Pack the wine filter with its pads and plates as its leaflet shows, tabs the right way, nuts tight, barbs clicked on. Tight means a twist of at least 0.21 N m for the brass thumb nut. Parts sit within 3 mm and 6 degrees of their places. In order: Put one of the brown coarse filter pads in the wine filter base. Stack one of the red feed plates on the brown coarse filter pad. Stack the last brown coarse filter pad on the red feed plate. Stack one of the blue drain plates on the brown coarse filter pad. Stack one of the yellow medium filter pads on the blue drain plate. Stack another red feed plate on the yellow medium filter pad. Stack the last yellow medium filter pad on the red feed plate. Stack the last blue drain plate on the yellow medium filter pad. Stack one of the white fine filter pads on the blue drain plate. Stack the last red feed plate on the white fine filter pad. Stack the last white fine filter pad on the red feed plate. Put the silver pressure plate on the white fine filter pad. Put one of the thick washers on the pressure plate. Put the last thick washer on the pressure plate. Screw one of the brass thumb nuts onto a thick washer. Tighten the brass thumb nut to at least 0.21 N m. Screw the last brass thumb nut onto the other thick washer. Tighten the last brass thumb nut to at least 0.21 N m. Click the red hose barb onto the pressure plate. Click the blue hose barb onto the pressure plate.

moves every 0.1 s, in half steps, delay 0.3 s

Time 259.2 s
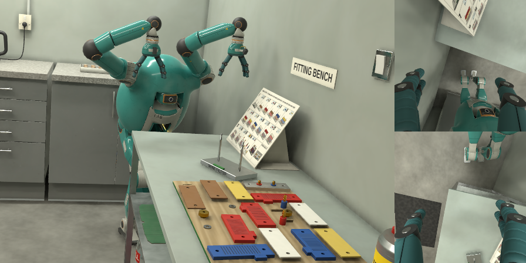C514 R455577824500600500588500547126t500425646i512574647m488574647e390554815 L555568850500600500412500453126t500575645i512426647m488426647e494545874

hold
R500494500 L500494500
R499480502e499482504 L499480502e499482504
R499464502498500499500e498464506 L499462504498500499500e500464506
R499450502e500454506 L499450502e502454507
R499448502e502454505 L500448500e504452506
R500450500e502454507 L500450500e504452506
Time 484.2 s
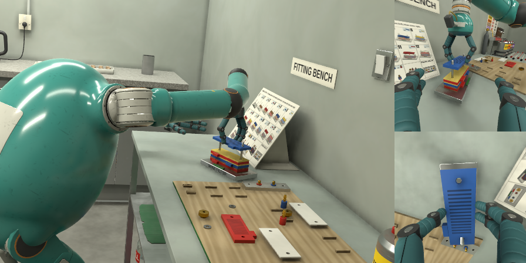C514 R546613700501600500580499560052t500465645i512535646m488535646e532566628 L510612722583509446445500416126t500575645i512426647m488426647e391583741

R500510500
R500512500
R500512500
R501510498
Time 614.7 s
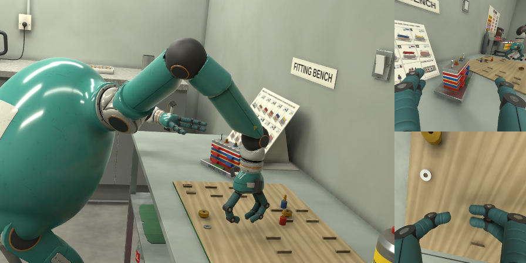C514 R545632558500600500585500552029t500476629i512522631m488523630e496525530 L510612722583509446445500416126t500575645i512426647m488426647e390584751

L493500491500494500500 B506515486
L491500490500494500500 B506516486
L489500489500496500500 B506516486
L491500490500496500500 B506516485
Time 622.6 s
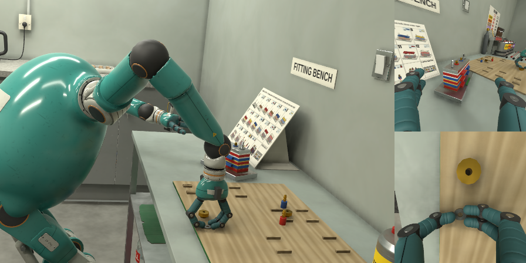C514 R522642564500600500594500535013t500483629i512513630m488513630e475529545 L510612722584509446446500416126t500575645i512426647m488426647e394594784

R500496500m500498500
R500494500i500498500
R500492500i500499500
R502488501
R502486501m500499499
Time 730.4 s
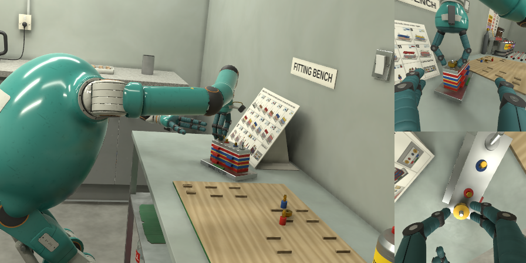C514 R538612712500600500453501411035t500473646i512526646m488526647e518568641 L510612722584509446446500416126t500575645i512426647m488426647e394595784

Rt500505500i500495500m500495500
Rt500501500i500500501m500498499
Rt500503499i500498500m500496499
R500500500500508500500t500505498i500497499m500495498
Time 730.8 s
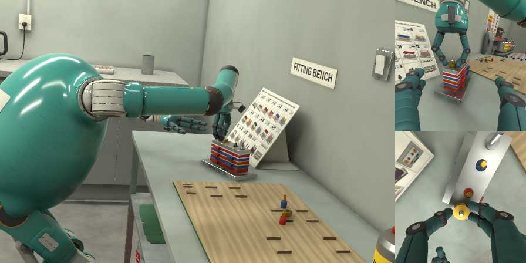C514 R538612712500600500453500412025t500479646i512521646m488520647e518568641 L510612722584509446446500416126t500575645i512426647m488426647e394595784

R500500500500544500500
R501500498500582500500t500506498i500496498m500494498
R501500498500602500500i500496499
R501500498500606500500
R501498498500606500500e500500500
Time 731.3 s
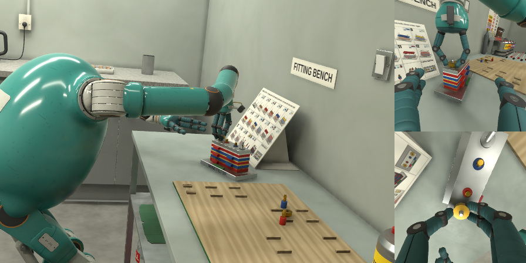C514 R538612712500600500442500419023t500480645i512520647m488520647e518569642 L510612722584509446446500416126t500575645i512426647m488426647e394595784

R501498498500606500500t500506498
R501498498502606501500
R499500497502598501500t500505499i500497499m500495499
R499500497499562502500t500502500i500499500m500499500
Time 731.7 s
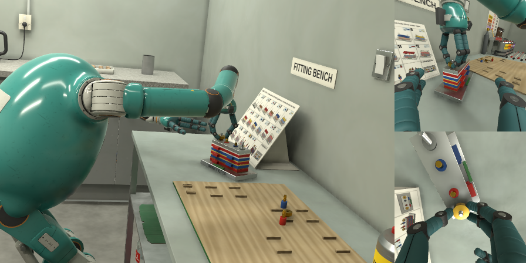C514 R538612712500600500404501473022t500480645i512519646m488519646e518570642 L510612722584509446446500416126t500575645i512426647m488426647e394595784

Rt500499500i500501500m500501500
R500500500500504500500t500497500i500503500m500502500
R500500500t500496500i500504500m500503500
Rt500496500i500505500m500504500
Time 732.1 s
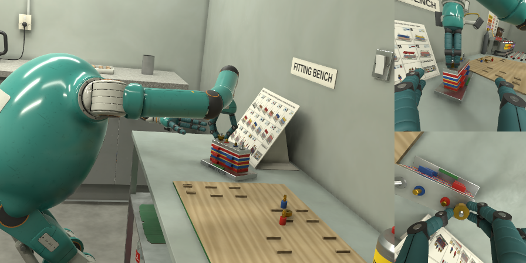C514 R538612712500600501411500546022t500480645i512519646m488520647e518571641 L510612722584509446446500416126t500575645i512426647m488426647e394595784

Rt500496500m500504500
hold
hold
hold
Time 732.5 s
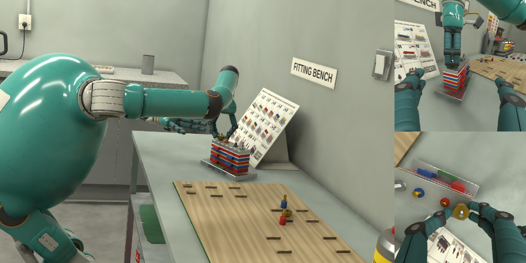C514 R538612712500600500412500547030t500476646i512523647m488523647e518571641 L510612722584509446446500416126t500575645i512426647m488426647e394595784

R500500500500492500500
R501500503500456500500
R501500503500418500500
R501500503500398500500e500488500
R500500500500394500500
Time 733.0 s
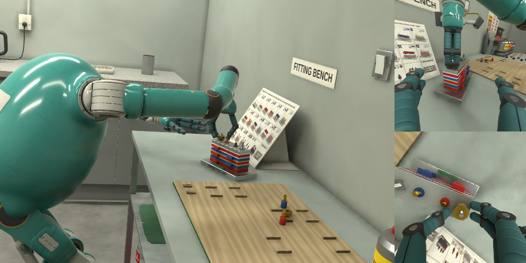C514 R538612712500600500411500545035t500473646i512525647m488525647e518571641 L510612722584509446446500416126t500575645i512426647m488426647e394595784

R500500500501396498500
R499500502501396498500
R499500502500394500500
R499498502500400500500
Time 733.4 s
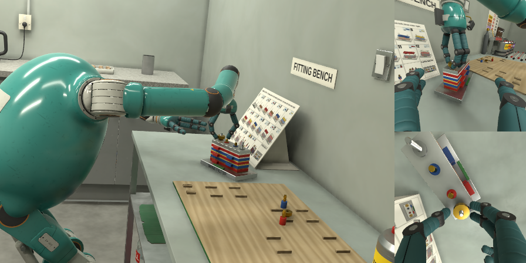C514 R538612712500600500402500478035t500473646i512525647m488525647e518569642 L510612722584509446446500416126t500575645i512426647m488426647e394594784

R499500502500438500500
R500500500500478500500
hold
Rt500504500i500496500m500495500
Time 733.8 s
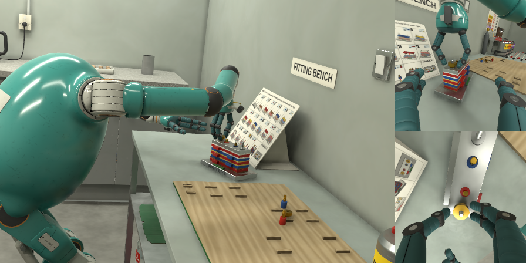C514 R538612712500600501444500417035t500473646i512525647m488525647e518569642 L510612722584509446446500416126t500575645i512426647m488426647e394595784

Rt500505500i500495500m500494500
Rt500505500i500495500m500494500
Rt500505500i500495500m500495500
Rt500502499i500498499m500498499
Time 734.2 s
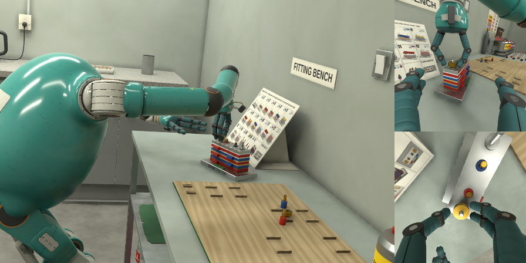C514 R538612712500600500453500412033t500474646i512525647m488525647e518569642 L510612722584509446446500416126t500575645i512426647m488426647e394595784

Rt500505498i500497499m500496498
R500500500500506500500m500496498
R500500500500542500500t500505499i500496499m500495499
R500498500500582500500t500505499e500496500
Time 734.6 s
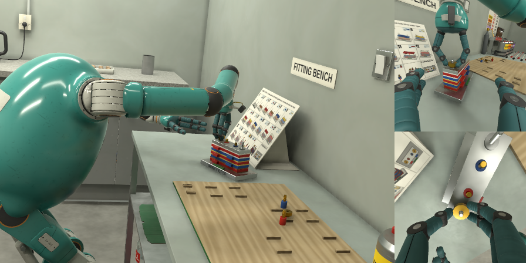C514 R538612712500600500453500412024t500479645i512520646m488520647e518569642 L510612722584509446446500416126t500575645i512426647m488426647e394595784

R502500501500602500500m500495499
R503500499500606500500
R501500498500606500500i500497499
R501500498500606500500t500503499
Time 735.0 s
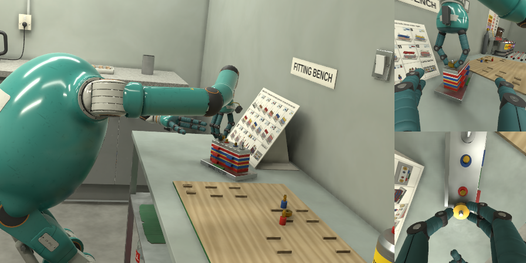C514 R538612712500600500422500438022t500480645i512519646m488520647e518569642 L510612722584509446446500416126t500575645i512426647m488426647e394594784

R499500497500606500500
R499500497500600500500e500500500
R500500500500564500500i500498500
hold
